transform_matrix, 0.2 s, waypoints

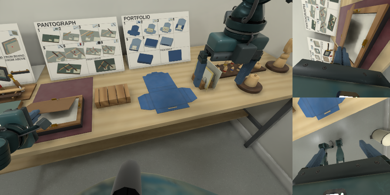R 392 -234 256, 0 0 -100, 0 -100 0, 110. L 455 345 106, 90 16 -41, -41 -3 -91, 2. Base. Camera 111 -8 489, 71 -7 -70, -10 -99 0
right matrix: 1.000 0.000 0.000 0.392 0.000 -1.000 0.001 -0.234 0.000 -0.001 -1.000 0.256; gripper: 0.110
left matrix: 0.157 -0.409 0.899 0.455 -0.987 -0.027 0.160 0.345 -0.041 -0.912 -0.408 0.106; gripper: 0.002
base: 0.000 0.000 0.000

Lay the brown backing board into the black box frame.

left matrix: 0.160 -0.410 0.898 0.455 -0.986 -0.029 0.162 0.345 -0.040 -0.912 -0.409 0.102; gripper: 0.000
